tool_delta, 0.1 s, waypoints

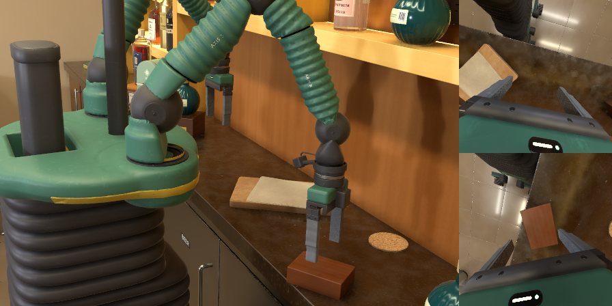R 219 579 1070, 0 100 -5, 55 4 83, 110. L -26 473 1720, 0 100 0, -44 0 90, 110. Base. Camera 681, 1 33 94, 100 -2 0

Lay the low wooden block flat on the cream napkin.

R505512495496503498500 L500501500500500500500 B501499500
